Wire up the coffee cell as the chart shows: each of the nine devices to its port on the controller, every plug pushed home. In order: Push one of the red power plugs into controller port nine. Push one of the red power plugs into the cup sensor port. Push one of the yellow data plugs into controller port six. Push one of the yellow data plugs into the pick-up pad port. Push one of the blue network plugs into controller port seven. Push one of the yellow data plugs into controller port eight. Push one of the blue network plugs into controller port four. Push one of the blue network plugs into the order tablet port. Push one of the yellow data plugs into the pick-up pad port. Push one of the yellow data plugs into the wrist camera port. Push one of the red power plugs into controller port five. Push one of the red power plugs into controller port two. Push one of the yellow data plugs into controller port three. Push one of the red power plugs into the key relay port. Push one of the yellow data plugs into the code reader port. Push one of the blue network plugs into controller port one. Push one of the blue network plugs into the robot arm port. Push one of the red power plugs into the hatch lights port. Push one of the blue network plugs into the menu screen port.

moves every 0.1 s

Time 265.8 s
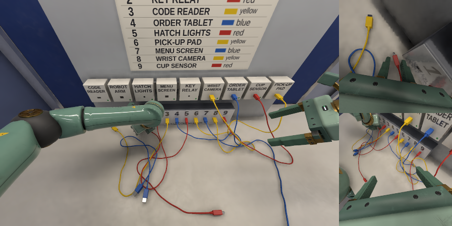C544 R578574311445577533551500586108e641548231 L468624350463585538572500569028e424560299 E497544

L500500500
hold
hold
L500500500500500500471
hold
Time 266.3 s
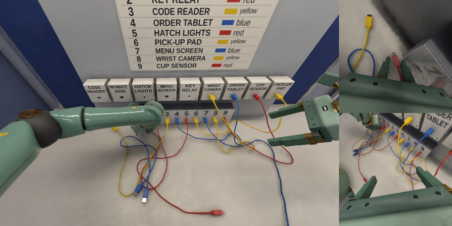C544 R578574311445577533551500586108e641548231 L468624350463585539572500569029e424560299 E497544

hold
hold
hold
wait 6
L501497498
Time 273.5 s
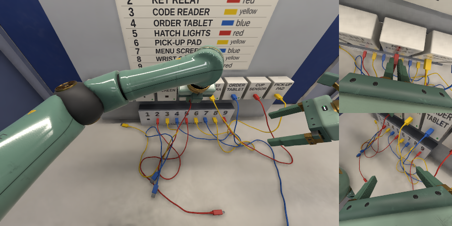C544 R578574311445577533551500586108e641548231 L524579352499586552600500502011e456543303 E497544

L500500507
hold
L500499505
L500500505
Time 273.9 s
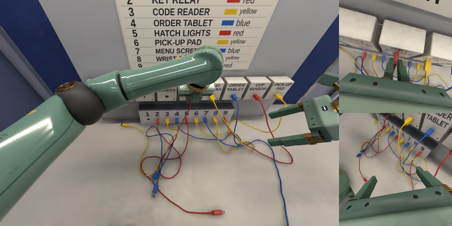C544 R578574311445577533551500586108e641548231 L524579353499586552600500502011e456544303 E497544

hold
hold
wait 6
L500500503
L500500501
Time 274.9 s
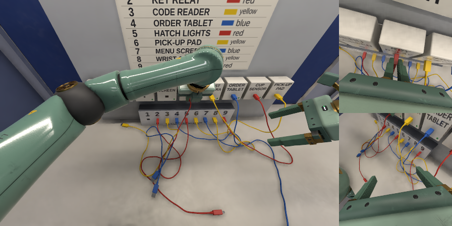C544 R578574311445577533551500586108e641548231 L524579353499585552600500502011e456544303 E497544

L500500500
L500500499
hold
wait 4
L501500498
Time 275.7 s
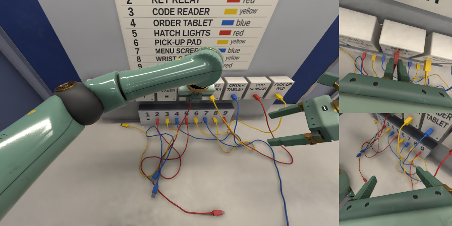C544 R578574311445577533551500586108e641548231 L523579352499585553600500502011e455544303 E497544

hold
hold
L500500498499500500515
hold
hold
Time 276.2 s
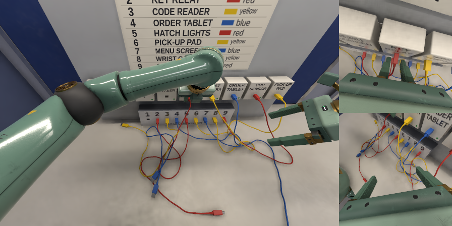C544 R578574311445577533551500586108e641548231 L523580352499585552600500502026e455544303 E497544

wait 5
L500499500
hold
hold
hold
L499497499
L499495497
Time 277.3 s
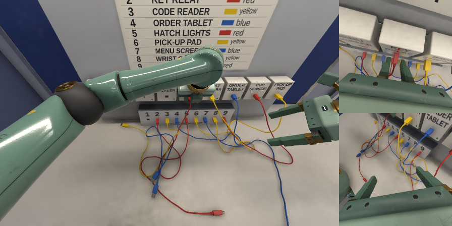C544 R578574311445577533551500586108e641548231 L523579352499585552600500502026e455543303 E497544

L500490494
L500487491
L496486488
L490488485500498500505
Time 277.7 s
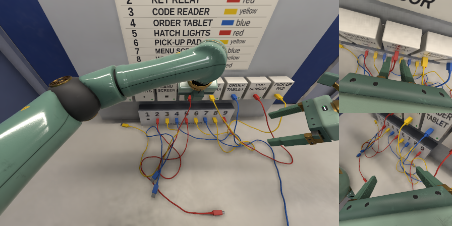C544 R578574311445577533551500586108e641548231 L523574348499585552600500502026e454540303 E497544

L481494483500497500500
L473502481500496500500e474499502
L465508481500494500500
L459513479500493501503
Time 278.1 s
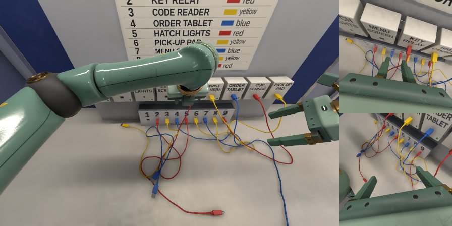C544 R578575311445577533551500586108e641548231 L512575341496585553600499508031e443539304 E497544

L456516479500493501500
L457516481500493500500
L458516485499492500500e465503495
L459517491499492501503
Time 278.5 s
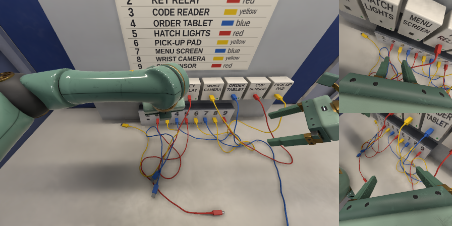C544 R578574311445577533551500586108e641548231 L494581333491584553598499518034e427539302 E497544

L462519499500492501500
L464520504500492501500
L466520507500492500500
L468520509500492500500e478518491
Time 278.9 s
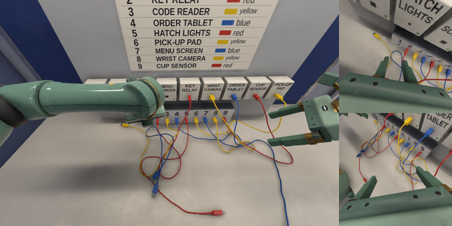C544 R578574311445577533551500586108e641548231 L479589335485584552596500529037e415543299 E497544

L468520510500493501500
L468519511500493501504
L468519511500492500500
L468520511501492500500
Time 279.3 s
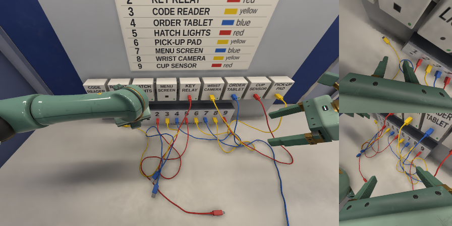C544 R578574311445577533551500586108e641548231 L465598339479584550592500539041e407550295 E497544

L469520511501493500500
L473519511501493500500
L478518512500494500500
L483517513500495501500
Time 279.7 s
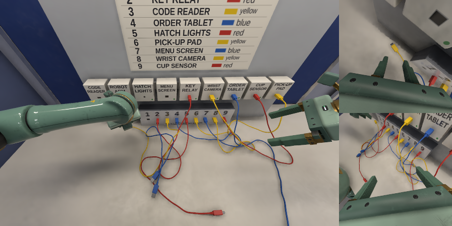C544 R578574311445577533551500586108e641548231 L454606344474584548587500549041e401555291 E497544

L488516514500496501500
L492516514500497500500
L494513513501497499500
L495511511501498500500
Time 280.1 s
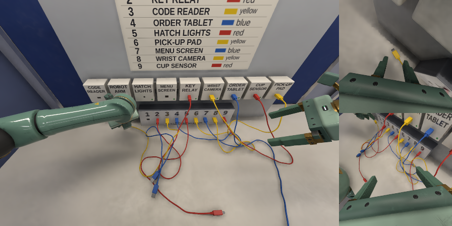C544 R578574311445577533551500586108e641548231 L449613351471584546585500553041e402559290 E497544

L497508508500498500500
L499505505500499500500
L500502502
hold
